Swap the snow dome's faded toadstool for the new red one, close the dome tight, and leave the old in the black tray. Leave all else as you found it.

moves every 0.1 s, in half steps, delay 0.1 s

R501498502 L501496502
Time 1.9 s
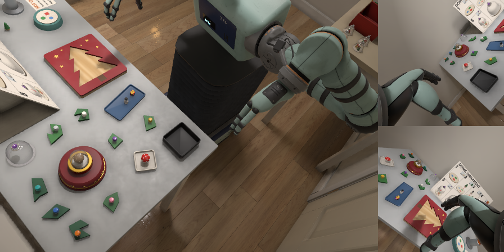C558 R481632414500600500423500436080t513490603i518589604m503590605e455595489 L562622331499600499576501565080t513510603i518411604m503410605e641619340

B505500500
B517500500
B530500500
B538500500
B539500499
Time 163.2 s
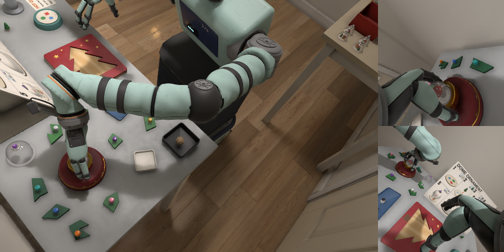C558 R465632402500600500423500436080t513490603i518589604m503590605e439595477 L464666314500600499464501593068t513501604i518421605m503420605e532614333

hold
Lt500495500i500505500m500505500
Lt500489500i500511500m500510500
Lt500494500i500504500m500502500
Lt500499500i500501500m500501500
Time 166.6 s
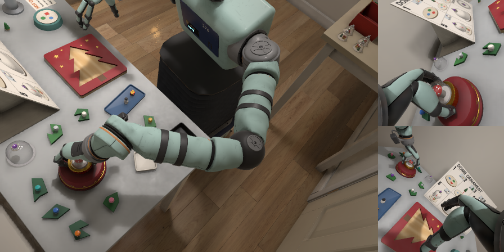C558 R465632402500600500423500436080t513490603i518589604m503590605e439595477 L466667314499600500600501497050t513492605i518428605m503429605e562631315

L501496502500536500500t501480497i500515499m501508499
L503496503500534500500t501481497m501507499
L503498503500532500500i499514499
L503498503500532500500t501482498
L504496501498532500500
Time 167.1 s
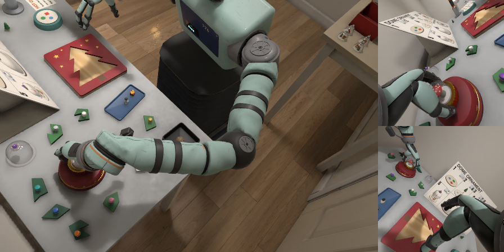C558 R465632402500600500423500436080t513490603i518589604m503590605e440595477 L466667314498600501593502464051t513492604i517428605m503429605e558634316

L502496500498532500500i500514499
L503498503500530500500
L503496503500528500500
L504496501498522500500t502480498i500515499
L504496501498512500500t502478497m501508499
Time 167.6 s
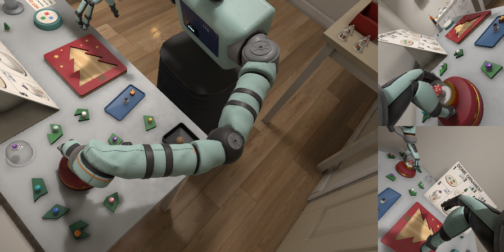C558 R465632402500600500423500436080t513490603i518589604m503590605e440595477 L466667313498600501579502439051t513492605i518428605m503429605e551635319

Li499516498
Lt502477497i499517498m501509499
Lt502477496
Lt501486498i500510499m500506499
Lt500498500i500502500m500501500
Lt500501500i500499500m500499500
Lt500501500i500499500m500498500
Lt500502500i500498500m500498500
Lt500502500i500498500m500498500
Lt500507500i500493500m500493500
hold
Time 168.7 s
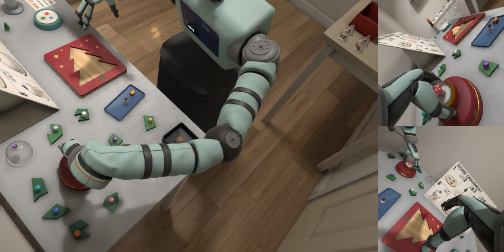C558 R465632402500600500423500436080t513490603i518589604m503590605e440595477 L467667313499600500577501437058t513495604i517424605m503425605e550635319

Li500497500m501496500
hold
L501498502500488500500i500501500
L501498502500458500500
L501496502500434500500
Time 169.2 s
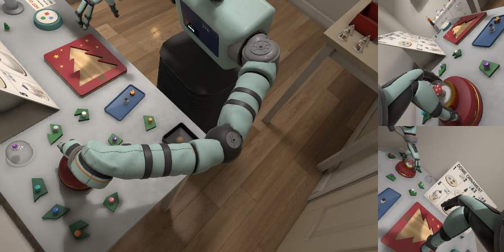C558 R465632402500600500423500436080t513490603i518589604m503590605e439595477 L467667313499600500580501440068t513501604i518420605m504420605e551635319

L501496502500426500500e541482483
L501496504500426500500
L501496504501426502500
L501494502501426502500
L503496503500424500500
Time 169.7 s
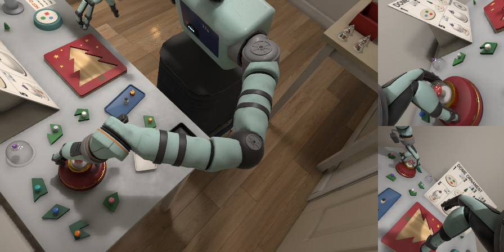C558 R465632402500600500423500436080t513490603i518589604m503590605e439595477 L466667314499600500600501504068t513501604i518420605m504420605e562630315

L501496504500424500500
L500496502500426500500
L500496502500424500500
L501496502500424500500
L501496502500424500500
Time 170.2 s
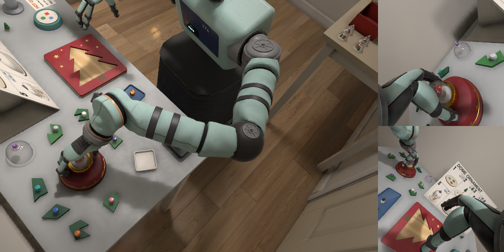C558 R465632402500600500423500436080t513490603i518589604m503590605e439595477 L466667315499600499572501569068t513501604i518420605m504420605e557623317

L501496502499424498500
L501496502499426498500
L501496502500426500500
L501496502500424498500
L501496504500424498500
